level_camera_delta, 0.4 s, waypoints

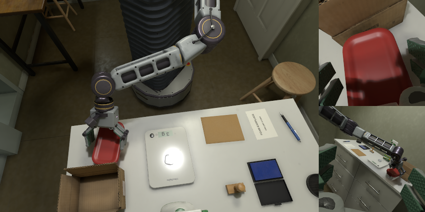R -364 417 798, 70 9 -71, -71 -9 -70, 112. L -210 660 184, -7 75 -66, -99 0 11, 112. Camera 735, -2 89 46, 100 3 0

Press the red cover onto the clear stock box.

R500500500500500500500 L514438527500506500500
